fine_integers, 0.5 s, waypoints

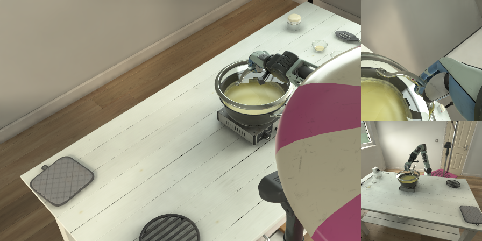R 867 307 262, 41 19 -89, 71 54 45, 0, tips 14 35 102, 18 46 105, 3 44 104, -11 48 101, -23 41 90. Camera -684 352 1486, 72 11 -69, 7 -99 -8
86653,30660,26208,12794,24946,5312,0,1353,3502,10165,1790,4564,10466,344,4369,10370,-1075,4839,10076,-2348,4122,9029

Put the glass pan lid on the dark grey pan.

86701,30561,25081,12750,24897,5280,0,1546,5616,9158,1584,2468,9385,378,4074,10147,-991,4205,9786,-2248,3921,8929
